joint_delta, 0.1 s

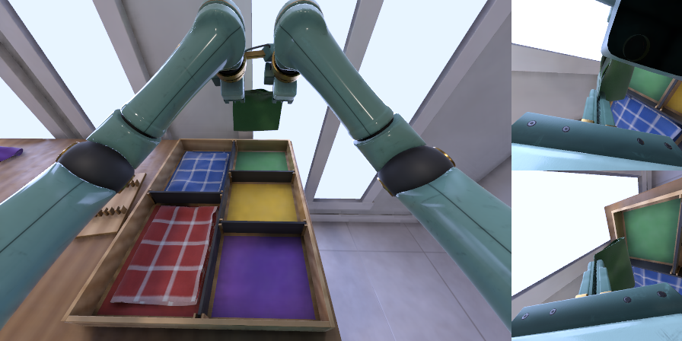R joints 96 7 -47 79 70 -119 -3, 719 -62 284, 74 3 -67, -67 4 -74, 3. L joints 98 6 -49 78 70 -117 -3, 719 47 285, 74 -4 -67, -67 -3 -74, 3. Torso joints 188. Base. Head 0 42. Camera 220 0 447, 74 0 -67, 0 -100 0

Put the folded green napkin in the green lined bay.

R500499500501501498501497 L500501501502502498501497 B505488500 E501500
